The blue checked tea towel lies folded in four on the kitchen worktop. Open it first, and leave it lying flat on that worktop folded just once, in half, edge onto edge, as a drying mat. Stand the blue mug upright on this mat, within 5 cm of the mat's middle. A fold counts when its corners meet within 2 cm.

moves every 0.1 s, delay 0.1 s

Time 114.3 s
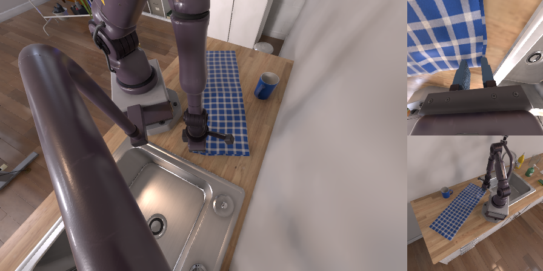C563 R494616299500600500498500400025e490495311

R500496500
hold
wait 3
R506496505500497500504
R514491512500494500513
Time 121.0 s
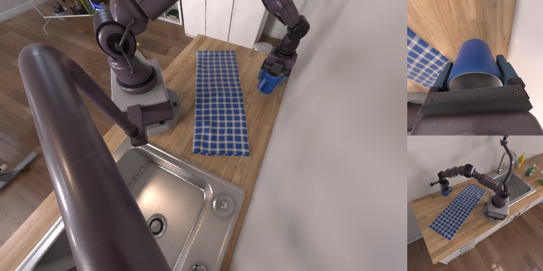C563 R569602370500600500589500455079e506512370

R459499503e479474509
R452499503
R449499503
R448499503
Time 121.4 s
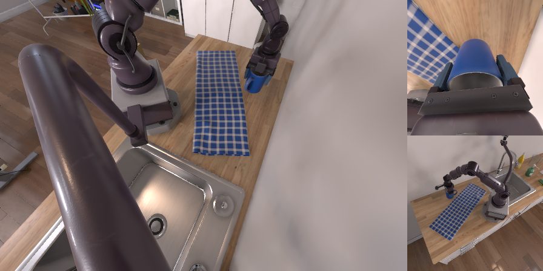C563 R553602371500600500589500455079e498502373

R448499503
R448499504
R450500503
R460506502
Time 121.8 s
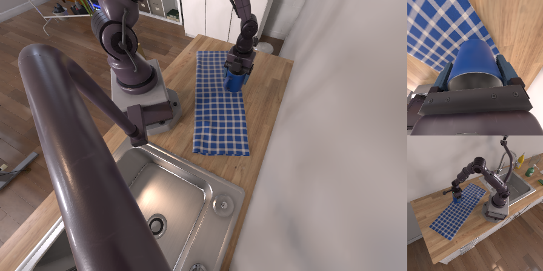C563 R531602373500600500589500455079e488491373

R471513502
R484517501
R495517500
R500513500
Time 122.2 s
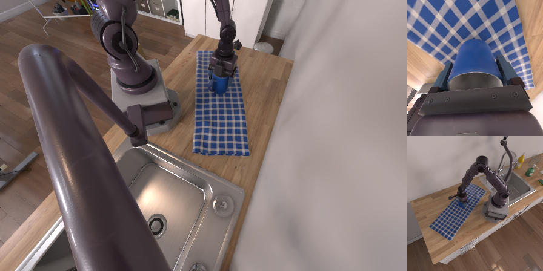C563 R517607374500600500589500455079e486490373

R500509500
R501504500
hold
hold
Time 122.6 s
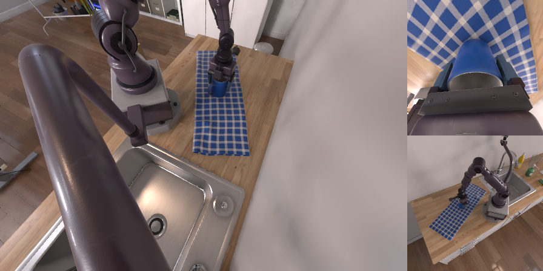C563 R517612373500600500589500455079e490493373

hold
hold
R500500500500500500515
hold
hold
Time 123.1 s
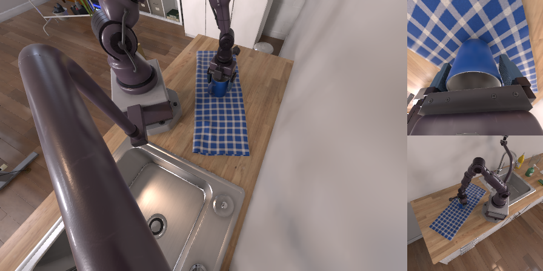C563 R518612373500600500589500455094e490493373

hold
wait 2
R500495500
R500486500
R500476500e480485501
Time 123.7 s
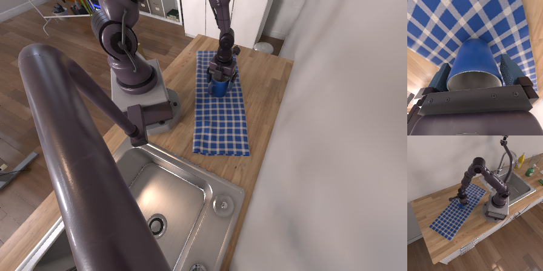C563 R518611373500600500589500455094e489493373

R500468500e473481499
R500462500e469478495
R500457500
R500454500
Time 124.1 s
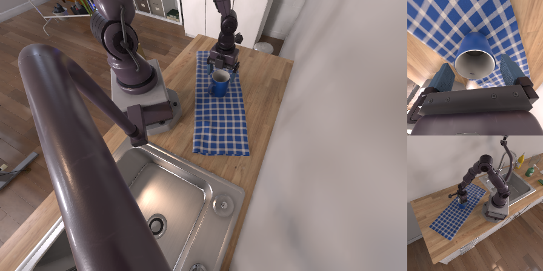C563 R518598373500600500589500455094e479485372

R500453500
R500459500
R500470500
R500482500
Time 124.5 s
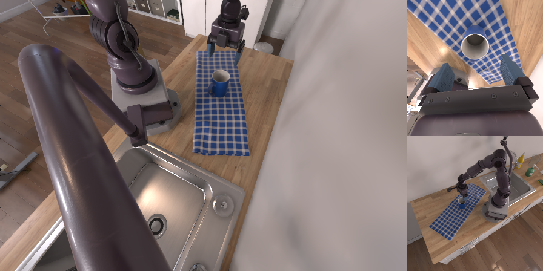C563 R517579374500600500589500455094e466476365

hold
hold
R500500500
hold
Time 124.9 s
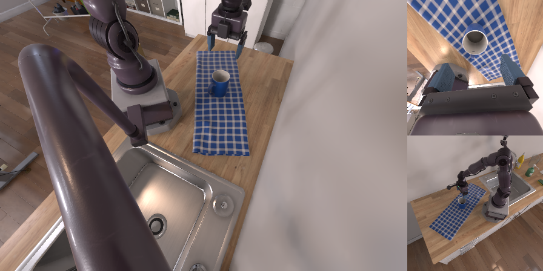C563 R517574373500600500589500455094e463475362

hold
hold
hold
hold
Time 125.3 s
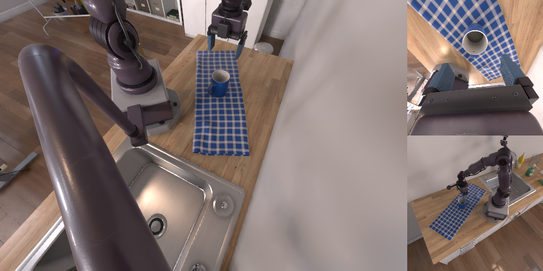C563 R517574373500600500589500455094e463475362

hold
hold
hold
hold
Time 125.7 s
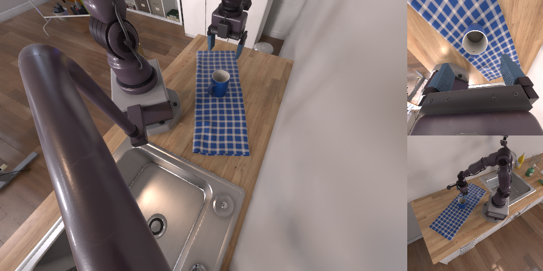C563 R517574373500600500589500455094e463475362

done
